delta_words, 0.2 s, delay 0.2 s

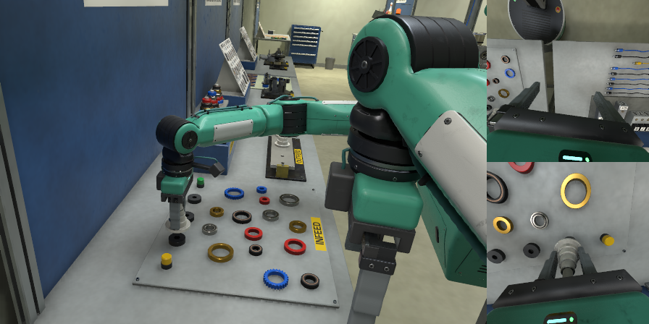R -122 473 730, 0 100 0, -8 0 -100, 41. L 132 244 291, 0 100 1, -24 1 -97, 110. Camera 537, 3 40 92, 100 -7 0

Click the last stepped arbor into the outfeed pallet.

R right 39 up 45 away 65 tipaway 0 close 10 L right 1
